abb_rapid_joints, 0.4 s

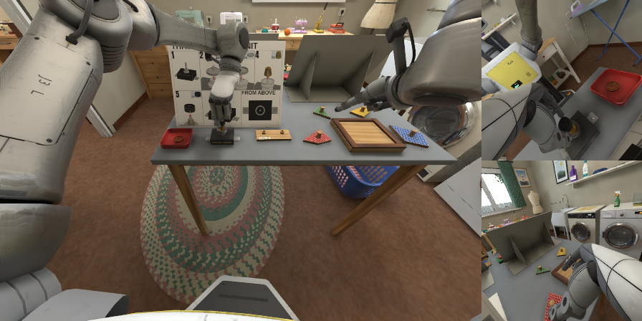R joints 115 86 -88 130 -115 82 -33, 565 -260 980, 61 35 -71, 49 -87 0, 50, tips 11 5 134, 16 97 136, 6 47 80, -11 43 71. L joints 113 34 -120 58 -33 109 20, 605 109 882, 1 1 -100, 98 -19 0, 19, tips 15 -26 134, 16 -76 135, 7 -47 80, -11 -43 71. Torso joints 481. Base. Head 5 46. Camera 136 5 1180, 69 6 -72, 8 -100 0
T_ROB_R: MoveAbsJ [114.7,86.5,-88.2,130.2,-114.9,82.0,-33.4], vmax, fine, tool0;
T_ROB_R: g_MoveTo 50.3;
T_ROB_R: Set_thumb [11.2,5.4,134.2];
T_ROB_R: Set_index [16.3,96.6,135.6];
T_ROB_R: Set_middle [6.3,47.2,79.8];
T_ROB_R: Set_ring [-10.8,43.4,70.9];
T_ROB_L: MoveAbsJ [112.6,34.1,-120.3,58.1,-32.8,108.8,19.9], vmax, fine, tool0;
T_ROB_L: g_MoveTo 19.1;
T_ROB_L: Set_thumb [14.5,-25.8,134.0];
T_ROB_L: Set_index [16.1,-75.5,135.2];
T_ROB_L: Set_middle [6.7,-46.8,79.8];
T_ROB_L: Set_ring [-10.6,-43.3,71.4];
Set_torso [480.7];
Set_base [0.0,0.0,0.0];
Set_head [4.6,45.8];

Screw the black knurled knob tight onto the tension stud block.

T_ROB_R: MoveAbsJ [114.7,86.6,-88.2,130.3,-114.9,81.9,-33.4], vmax, fine, tool0;
T_ROB_R: g_MoveTo 50.0;
T_ROB_R: Set_thumb [10.8,5.4,134.1];
T_ROB_R: Set_index [16.4,96.8,135.6];
T_ROB_R: Set_middle [6.2,47.2,79.9];
T_ROB_R: Set_ring [-10.8,43.4,71.1];
T_ROB_L: MoveAbsJ [110.5,45.9,-119.7,68.9,-17.1,87.1,60.0], vmax, fine, tool0;
T_ROB_L: g_MoveTo 19.5;
T_ROB_L: Set_thumb [14.8,-25.6,134.0];
T_ROB_L: Set_index [15.9,-75.0,135.1];
T_ROB_L: Set_middle [6.6,-47.0,80.2];
T_ROB_L: Set_ring [-10.6,-43.3,71.5];
Set_base [-0.1,-0.1,0.0];
